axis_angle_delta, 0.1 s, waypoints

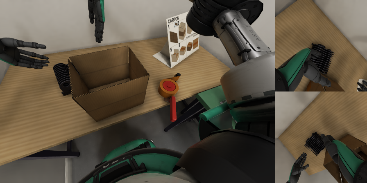R 616 11 1103, -11 91 -40, 27 -36 -89, 28, tips 56 104 75, 27 143 96, 4 150 106, -17 142 101, -40 121 88. L 607 187 1006, 8 -88 -46, -49 -44 75, 96, tips 15 10 123, 21 -104 125, 4 -104 126, -13 -104 122, -28 -103 103. Base. Camera 133 -30 1265, 50 -26 -83, -38 -92 6

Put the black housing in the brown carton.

right position: 0.2 1.0 -1.2; rotation: 0.05 -0.11 -0.99 1.9; gripper: 2.8; thumb: 0.0 0.0 0.0; middle: 0.0 0.3 -0.4; ring: -0.1 0.3 -0.4; little: 0.0 0.2 -0.2
left position: 0.0 0.0 0.2; rotation: -0.21 0.55 0.80 5.7; gripper: 9.5; thumb: 0.0 0.0 0.1; index: 0.0 0.0 0.0; middle: 0.0 0.0 0.0; ring: 0.0 0.0 0.0; little: 0.0 0.0 0.0
base: 0.0 0.0 0.0
